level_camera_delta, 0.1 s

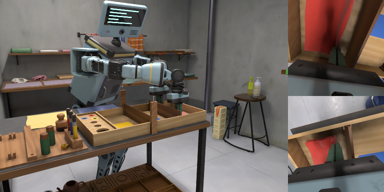R 180 343 1082, 6 99 -10, -86 0 -51, 3. L 92 338 1248, 5 100 -7, -86 0 -51, 3. Base. Camera 377, 0 21 98, 100 1 0

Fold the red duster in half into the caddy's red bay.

R500500499500500500498 L499502500498500499498 B500500500
